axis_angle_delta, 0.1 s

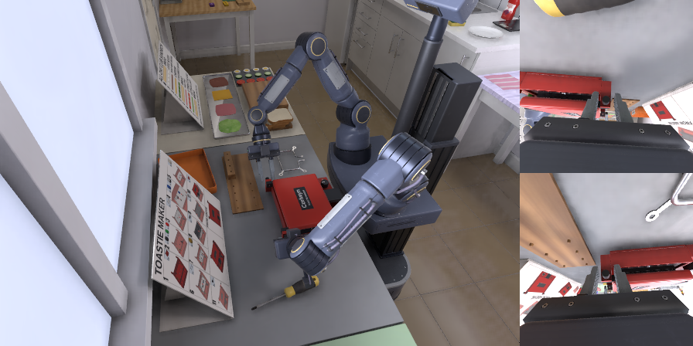R 474 26 878, 0 71 -71, -100 -1 0, 28. L 474 301 879, 1 -71 -71, 100 1 1, 28. Base. Camera 662 840 1691, -14 -71 -69, -98 20 -1

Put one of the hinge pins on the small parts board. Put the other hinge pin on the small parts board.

right position: 0.0 0.0 0.0; gripper: 0.0
left position: 0.0 0.0 -0.1; gripper: 0.0
base: 0.0 0.0 0.0
